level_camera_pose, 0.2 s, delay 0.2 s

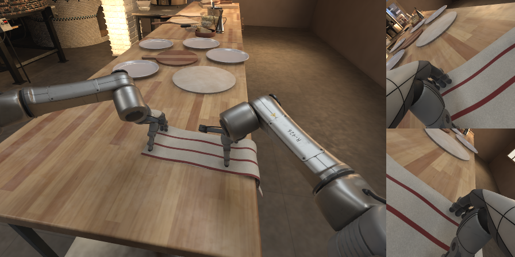R 125 496 515, 0 100 1, 25 -1 97, 99, tips 9 -7 134, 25 109 135, 6 108 135, -11 109 131. L -121 496 579, 0 100 1, -25 1 -97, 99, tips 9 7 134, 25 -109 135, 7 -109 135, -11 -109 132. Camera 512, 1 61 79, 100 -2 0
R531624379500600501525499597099t500500500i500500500m500500500r500500500 L470624395500600501475501403099t500500500i500500500m500500500r500500500

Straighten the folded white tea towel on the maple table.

R541625376501600502525498597097t500502500m501500500 L479625392501600501475501403099t500499500m501500500r500501500
